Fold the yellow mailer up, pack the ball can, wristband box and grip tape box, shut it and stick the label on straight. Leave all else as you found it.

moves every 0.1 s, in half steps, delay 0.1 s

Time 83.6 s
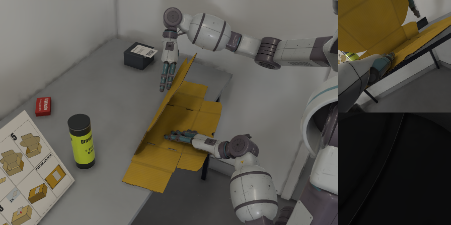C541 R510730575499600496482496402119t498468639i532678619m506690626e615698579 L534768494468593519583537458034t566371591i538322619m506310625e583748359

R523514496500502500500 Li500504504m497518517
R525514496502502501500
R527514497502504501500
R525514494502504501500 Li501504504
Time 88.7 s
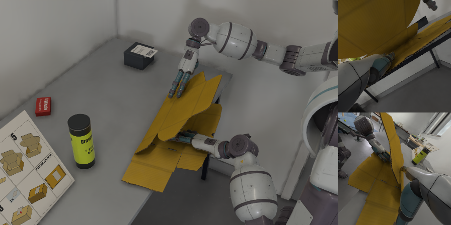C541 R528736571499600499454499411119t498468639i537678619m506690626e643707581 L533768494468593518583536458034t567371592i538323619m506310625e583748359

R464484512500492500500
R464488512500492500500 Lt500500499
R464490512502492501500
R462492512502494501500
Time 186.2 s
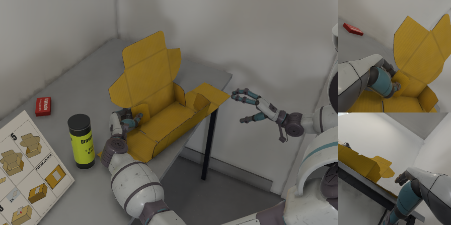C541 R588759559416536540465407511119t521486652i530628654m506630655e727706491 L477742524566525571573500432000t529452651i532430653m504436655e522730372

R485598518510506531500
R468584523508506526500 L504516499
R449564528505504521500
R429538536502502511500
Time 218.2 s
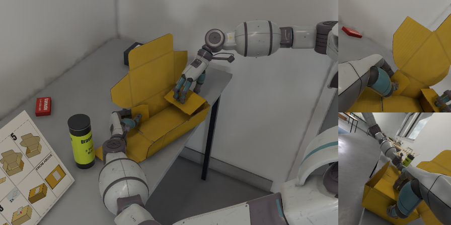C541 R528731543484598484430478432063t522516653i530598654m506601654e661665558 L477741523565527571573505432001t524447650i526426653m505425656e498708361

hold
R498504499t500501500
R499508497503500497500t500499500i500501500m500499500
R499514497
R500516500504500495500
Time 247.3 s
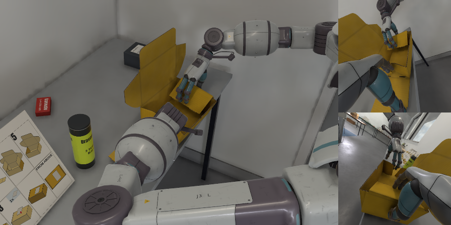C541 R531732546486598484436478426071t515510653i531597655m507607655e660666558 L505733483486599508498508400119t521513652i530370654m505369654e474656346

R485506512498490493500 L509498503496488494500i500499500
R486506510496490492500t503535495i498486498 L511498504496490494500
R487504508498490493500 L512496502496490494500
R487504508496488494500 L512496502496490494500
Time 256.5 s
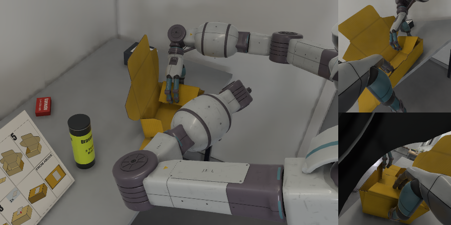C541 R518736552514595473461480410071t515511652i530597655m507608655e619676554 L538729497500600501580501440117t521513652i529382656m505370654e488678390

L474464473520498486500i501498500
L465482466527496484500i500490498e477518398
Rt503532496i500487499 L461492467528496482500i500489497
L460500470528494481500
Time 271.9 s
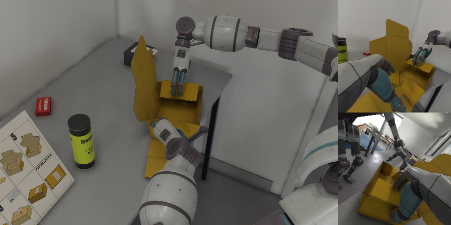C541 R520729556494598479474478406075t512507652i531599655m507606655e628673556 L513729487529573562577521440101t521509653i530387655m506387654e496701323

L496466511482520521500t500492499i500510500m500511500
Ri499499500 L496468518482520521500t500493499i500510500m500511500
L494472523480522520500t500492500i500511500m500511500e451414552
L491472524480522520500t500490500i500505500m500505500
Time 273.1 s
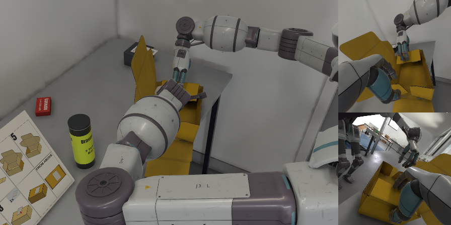C541 R520729556494598479474478406075t512507652i531599655m507606655e628673556 L507716500506598516532514406042t522473653i530412654m506410654e474655356

L490502528482520521500
L490506528482520521500
L493514525482520521500m500499500
L492520521482520521500
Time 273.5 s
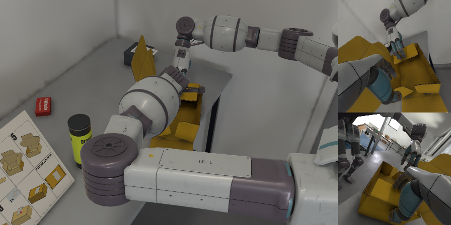C541 R520729556494598479474478406075t512507652i531599655m507606655e628673556 L504717506492600503515504401049t522476653i530407654m506407655e474644370

L495516515486514514500
Ri499500500 L498506506494506506500
L500502500
hold
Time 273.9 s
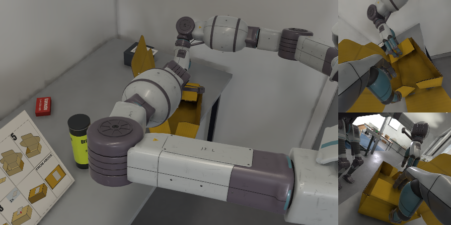C541 R520729556494598479474478406075t512507652i531599655m507606655e628673556 L503720508483599496507497400050t521477653i530407654m506407655e476640378

hold
L500502500t500499500m500501500
L496516499498498499500t500495500i500503500m500504500
L493530495497496497500t500492500i500507500m500508500
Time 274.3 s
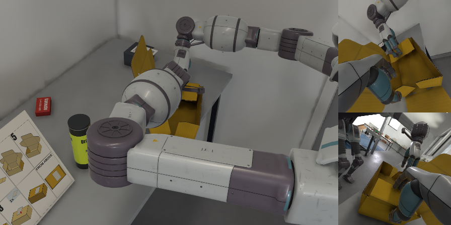C541 R520729556494598479474478406075t512507652i530599655m507606655e628673556 L503720508483599496507497400049t521477653i530407654m506407655e476640378

Ri501499500 L491540495497498497500t500495500i500510500m500506500e501516504
L491540497498498499500t500496500i500504500m500506500
L494538498t500496500i500504500m500505500
L496534499500500500500i500503500
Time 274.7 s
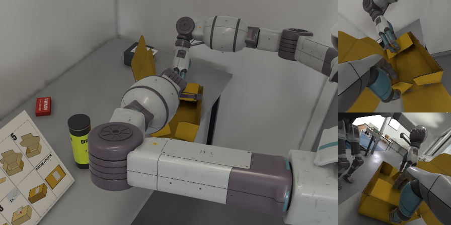C541 R520729556494598479474478406075t512507652i531599655m507606655e628673556 L501729507485599493509495401034t522470653i530415654m506415655e476643379

L498522499t500497499i500502500m500502499
L498510499t501486496i500509498m500505498
Lt500499500i500501500m500501500
L500500500t500492498i500506498m500503499
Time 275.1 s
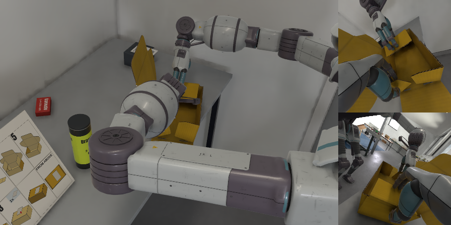C541 R520729556494598479474478406075t512507652i531598655m507606655e628673556 L501733507485599493509495401020t522461651i530421654m506420653e476647379

Lt499506502i500498501m500499501
Lt499501501i500502501m500503501
Ri499500500 Lt499501502m500503501
Lt500497500i500504500m500505500
Lt500495500i500505500m500506500
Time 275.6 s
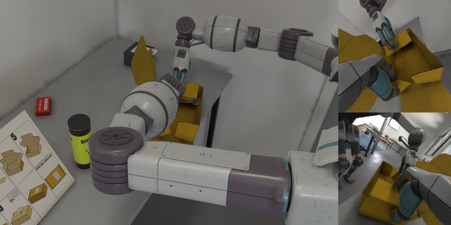C541 R520729556494598479474478406075t512507652i531599655m507606655e628673556 L501733507485599493509495401020t521463653i529423655m506422655e476647379

Lt500495500i500505500m500505500
Lt500496500i500505500m500505500
Lt500496500i500505500m500506500
Lt500496500i500505500m500505500
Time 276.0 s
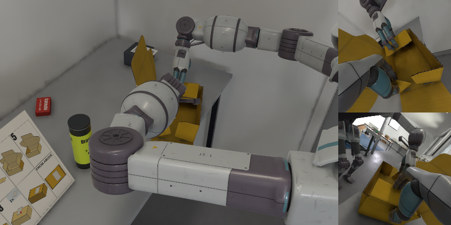C541 R520729556494598479474478406075t512507652i530599655m507606655e628673556 L501733507485599493509495401009t521457653i529428655m506429655e476647379

Lt500496500i500505500m500506500
Ri501500500 Lt500495500i500505500
Lt501492497i500505498m500503498
Lt502477491i500513494m501507495
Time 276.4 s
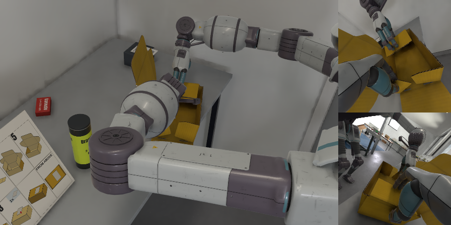C541 R520729556494598479474478406075t512507652i530599655m507606655e628673556 L501732507485599494509495401001t521454654i529434655m506434656e476647379

Lt504465483i499521489m501512493
Lt505464482i499523488m501513493
Li498523488m501514493
hold
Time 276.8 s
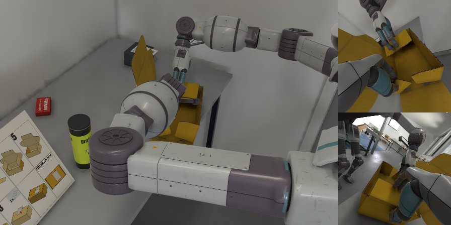C541 R520729556494598479474478406075t512507652i531599655m507606655e628673556 L501733507485599494509495401000t522452652i532435654m506434654e476647379

hold
Ri499500500
L503500499499502502500
L505500498502504507500
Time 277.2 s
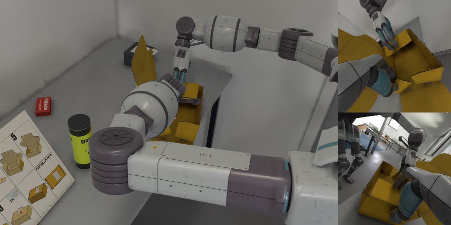C541 R520729556494598479474478406075t512507652i531599655m507606655e628673556 L501733507485599494509495401000t522451652i529435654m507434654e476647379

L508502496503504510500
L510504495502504511500
L511504493502506511500
L510504495502506511500e501494503
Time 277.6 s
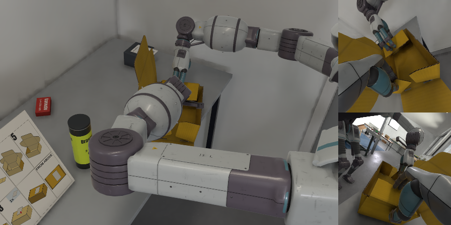C541 R520729556494598479474478406075t512507652i530599655m507606655e628673556 L502733506478597496506497400000t522451652i529435654m507434654e476647378

Rm500499500 L508504495502506511500
L510506495502506511500
L510508495500506511500
L510506495500506511500
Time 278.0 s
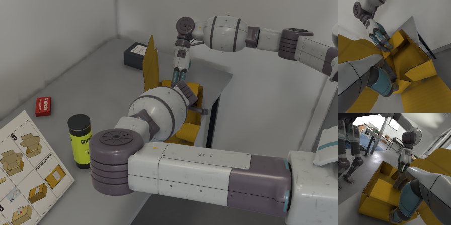C541 R520729556494598479474478406075t512507652i530599655m507606655e628673556 L504734505470595499501500400000t522451652i529435654m507435654e476647378

Rt500501500 L510506497502506511500
L510506497502506513500
L508504496500504511500
hold
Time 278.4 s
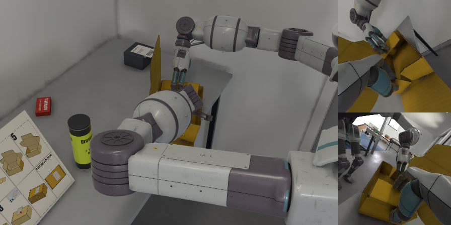C541 R520729556494598479474478406075t512507652i530599655m507605655e628673556 L506735504462592502497500400000t522451652i529435654m507435654e477648379

hold
hold
R500502506504492499500t510502501i499496500m499496499
R499502515507484498500m499495499
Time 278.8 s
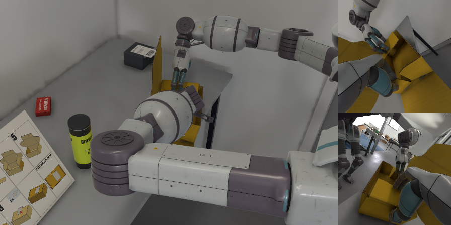C541 R520729556494598479475478406075t512507652i530599655m507605655e628673556 L506735504461592502497501400000t522451652i529435654m507435654e477649379

R496502518507480498500m499495499
R496502518510482497500m500495500
R498502512507488498500m500495500
R501504504
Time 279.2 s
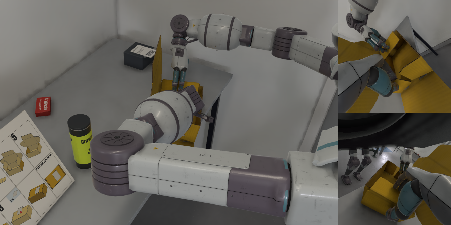C541 R519729559498599484488484402070t521509653i529597655m506600654e621672555 L506735504461592502497501400000t522451652i529435654m507434654e477649379

Rt500509500i500495499m500498499
Rt501525499i500485498m500493499
Rt502539494i500476495m500487497
Rt503538491i500472494m500485497
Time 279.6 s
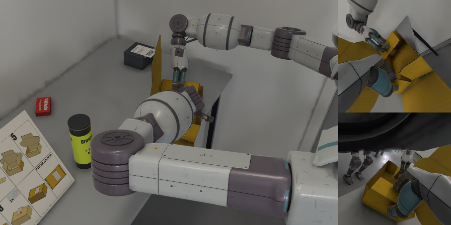C541 R519729560498599484489484402052t522521653i529593654m506596654e620672555 L506735504461592502497501400000t522451652i529435654m507434654e477649379

Rt502527493i500479495m500486498
R499502497t500512497i500490499m500491500
R499506497503500499500t499505499i500493499m500496501 L500500500500502500500
R499510497t499499501i500498501m500501502
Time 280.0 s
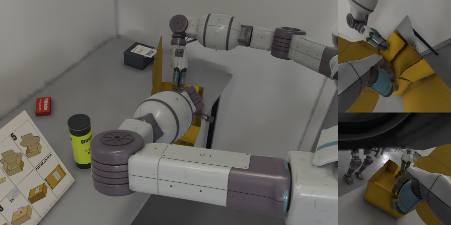C541 R519730560498599484489484402019t523539651i529576652m506580652e620672555 L506735504461592502497500400000t522451652i529434654m507436654e477649379

R498514499504500501500t498493501i500502501m500504502
R500518500t498492502i500504502m500505502
R499498502500500500500t499493501i500504501 L499502502500500500500
Ri500501500
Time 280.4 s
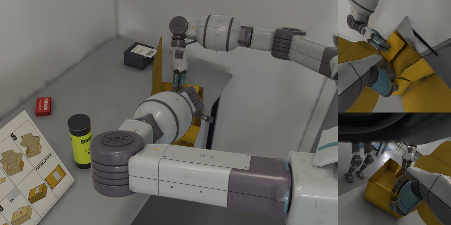C541 R519732560498599486489486402030t521532652i529580654m506584654e621672555 L506735504461592502496501400000t522451652i529434654m507436654e477649379

Rt501502500i500496500m500497500
R502502501
hold
Lt503466484i500525488
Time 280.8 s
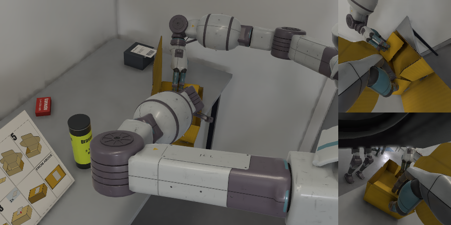C541 R519730560498599486489486402030t521531653i529580655m506582654e620672555 L506735504461592502496501400000t522451652i529434654m507436654e477649379

Rt500501500
Rt500499500
R500502500i500498499
R500508500503500499500m500501500
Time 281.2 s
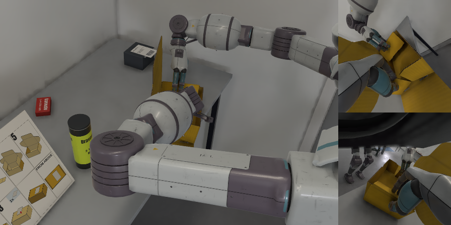C541 R519730560498599486489486402029t521531653i529580655m506581654e621672555 L506735504461592502496501400000t522451652i529434654m507436654e477649379

R499512502504500499500
R499514502504500499500t500502500i500502500m500502500
R499514502t500498500i501509500m500505500 L500500500
R500514500504500499500t500495500i501514500m500508500
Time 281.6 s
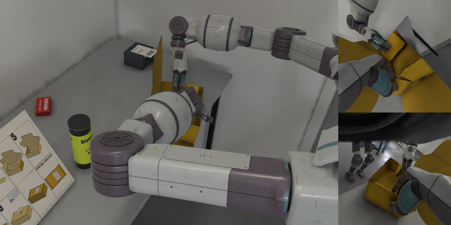C541 R519732560499599488488488401031t521531653i529581655m506583654e621672555 L506735504461592502496501400000t522451652i529434654m507436654e477649379

R502514501t500491500i501517499m500511500
R501512503504500499500t500492500i500513499m500511500
R499512502i500504500m500508500
R499512502503500499500i499498501m500505500
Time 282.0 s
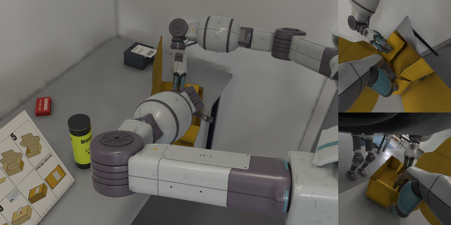C541 R519735561499600491488491401055t521522653i530599654m506596654e621673555 L506735504461592502496501400000t522451652i529434654m507436654e477649378

R499514502504500499500
R499512502i500497500m500500501
R500512500504502499500i500497500m500497500
R500510500
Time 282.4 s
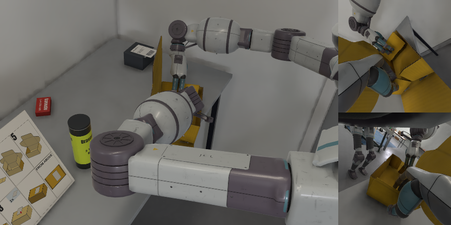C541 R519737561499600493488493401057t521521653i530597655m506599655e621673555 L506735504461592502496501400000t522451652i529434654m507436654e477649378

Ri500497500m500497499
R501506503m500497500
Ri500496500m500497500
Ri500498500m500499500
R501508504t500503500i500500501m500501500
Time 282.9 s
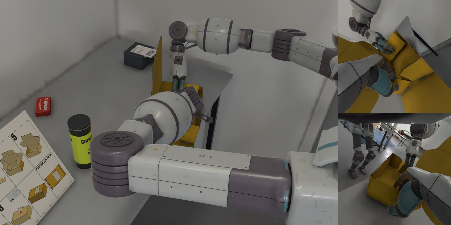C541 R519738561499600494488494401055t521521653i530596655m506597654e621673555 L506735504461592502496501400000t522451652i529434654m507435654e477649378

R502510505503500499500t500504500i500501500
R502512505504500499500
R502514507506500500500t500503500
R502514507t500503500i500499500m500500501
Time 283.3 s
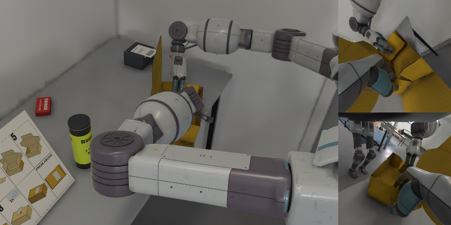C541 R519738561499600495488494401054t521524653i530599655m506599654e621673555 L506735504461592502496501400000t522451652i529434654m507435654e477649378

R502514507504500499500i500499500m500500501
R502514507505500498500t500502500m500499500
R503514510505500498500t500502501i500499500m500499500
R501514509t500502500i500499500m500499499
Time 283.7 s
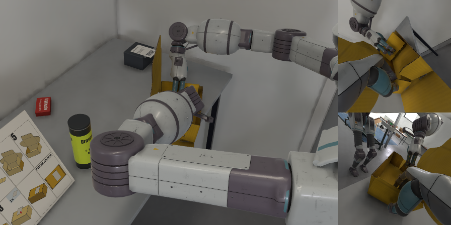C541 R519740562499600497488497401054t521527653i530601655m506601655e621673555 L506735504461592502496501400000t522451652i529435654m507435654e477649378

R502514507504500499500t500502500i500499500m500499500
Rt500503500i500499500m500499500
Ri500499500m500500501
Ri500499500
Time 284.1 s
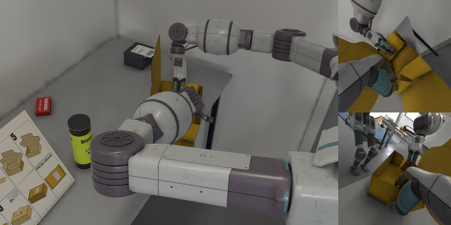C541 R519740562499600498488498401053t522529653i530602654m506603654e621673555 L506735504461592502496501400000t521452652i529435654m507434655e477649379

Rt500502500i500499500
Rt500502500i500499500m500499500
Rt500502500i500499500m500499500
Rt499502500i500499500m500499500
Rt499502500i500499500m500499500
Ri500499500m500499500
Rt500502500i500499500m500499500
Rt500502500
Rt500502500i500499500m500499500
hold
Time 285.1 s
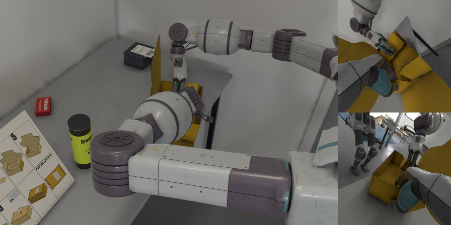C541 R519741563499600498488498401049t521536653i530605654m506605654e621673555 L506735504461592502496501400000t521452652i529435654m507434655e477649378

Rt500501500 Lt505465484i499523489m500515492
R501504503t500501500m500499500
R501502503
R500500500t500501500
Rm501500500
Rt500501499i500497500m500499500
Rt500503499i500495501m500498500
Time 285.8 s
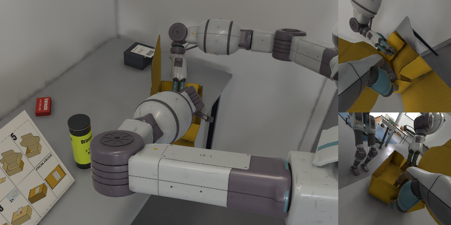C541 R519740562500600499488499401049t521536653i530605654m506605654e621673555 L506735504461592502496501400000t522452653i530435654m506434654e477649378

hold
Ri500496500
hold
hold
hold
hold
hold
Rt501503499
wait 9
Rt500502500
hold
hold
Ri500485500m500486500
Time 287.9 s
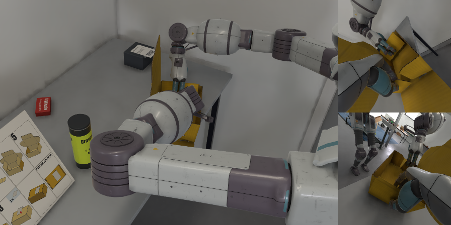C541 R519740562500600499488499401047t521536653i530604655m506605654e621673555 L506735504461592502496501400000t522452653i530435654m506434655e477649378

Ri500486500
Rm500489500
Rt501506498i500493500m500494500 Li498521489
Rt501508498
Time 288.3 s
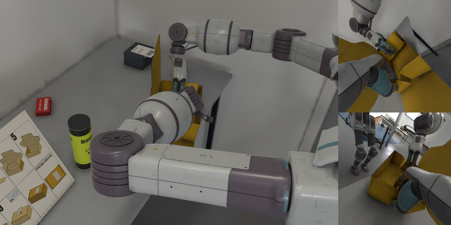C541 R519740562500600499488499401043t521534654i530597655m505598656e621673555 L506735504461592502496501400000t522452653i530436654m506434655e477649379

hold
hold
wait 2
L496500501499500496500
L494498500498500493500
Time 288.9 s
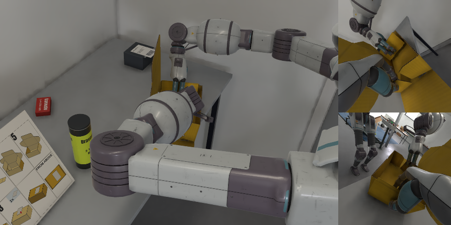C541 R519740562500600499488498401043t521534653i530598655m505598656e621673555 L506735504461592502496501400000t522452653i532436654m506434655e477649379

L492498499499498491500
L493498502499498491500t506465483i497520490m501515491
hold
hold
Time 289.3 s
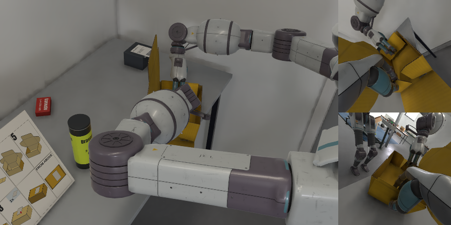C541 R519740562499600499488498401043t521534653i530598655m505598656e621673555 L505734504466594502496500400000t522452653i531436654m507434655e476648377

hold
L498500499
hold
hold
Li499521490m499516491
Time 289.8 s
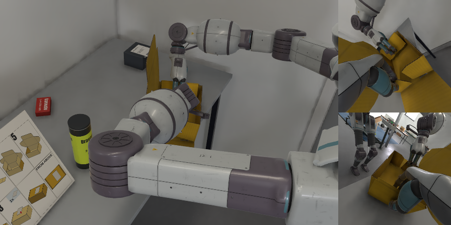C541 R519740562500600499488498401043t521534653i530598655m505598656e621673555 L505734504467594501496500400000t522452652i530435654m508434654e476647377

hold
Rt500499500i500509500m500509500
Rt500499500i500508501m500516500 L498502499i500522489m504513493
Rt501500500i501520499m500516500
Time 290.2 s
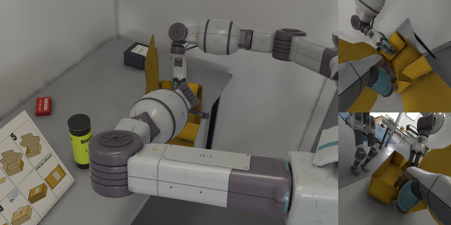C541 R519740562499600498488498401045t521534653i530599656m505600656e621673555 L505734504467594501496500400000t520452652i528435654m502434654e476647377

Rt500501500i502520497m500512499
Rt500501500i504520497m500498500 Li498521490m503514493
Ri504520495m500489500
Ri503520493m500485500 Lm502515492
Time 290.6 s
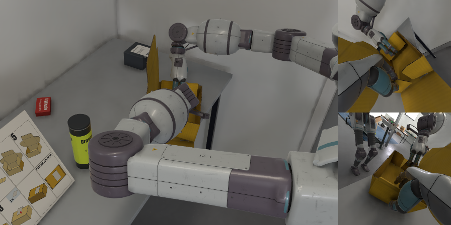C541 R520741563500600499488499401065t521535653i532623654m505616656e621673555 L505734504467594501496500400000t522452652i531435654m505434654e476647377

Ri501519492 Li500523489
Ri501519491 Lm500516491
Ri501518489
Ri501514490 Li498521489m497517490
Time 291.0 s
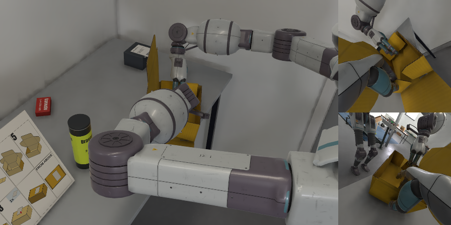C541 R519741562500600499488499401071t521535653i535648645m505605656e621673555 L505734504467594501496500400000t523452652i531435654m510434654e476647377

Ri501511491 Li497521490m495518489
Ri501512489
R500498500i501512489
R502492494498498499500 L500502500i496520490m499516491
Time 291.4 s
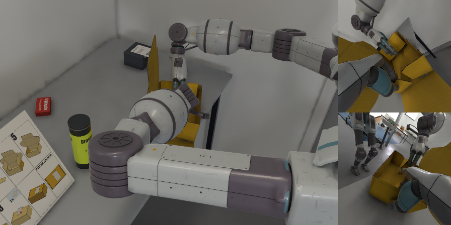C541 R519741562500600499488499401080t521535653i536665632m505604656e621673555 L505734504467594501496500400000t523452653i533436654m508434654e476648377

R502484488498494499500
R504480484498492499500
R502478484496492501500m500499500 L500502500499500502500i498522489
R504478484496494501500
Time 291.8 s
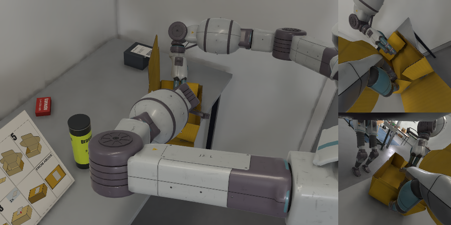C541 R520738560500600498492498400085t521533654i537674624m505603656e622672555 L505734504467594501496500400000t523452653i530435654m509436653e476648377

R504478484496494501500 L500502500
R507482488498490499500
R510484491498488499500m501500500 Lt505464483i500524488
R515486495496486499500 L502500501501500503500
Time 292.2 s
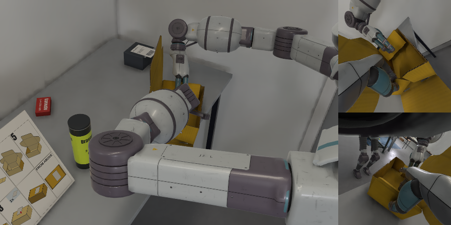C541 R521733557500600495497495400086t522532654i537674624m505603656e622671556 L505735504466594501496500400000t523452653i529434654m509437653e476648377

R517488500496484499500
R517490500498482499500
R518490498498482499500
R522494499498482499500
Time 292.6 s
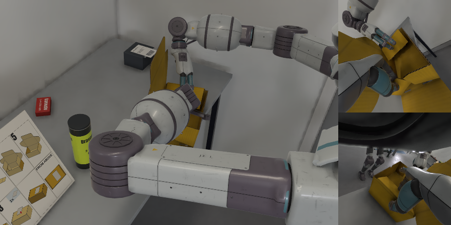C541 R525731557500600494509494401085t522533653i537674624m506603656e622670556 L505735504465594501497500400000t523452653i529434654m509437653e476648377

R524498498500482500500 L501500498
R526500499501482498500
R528502499501484498500 L502502501
R527502501501484498500 L502502501499500502500
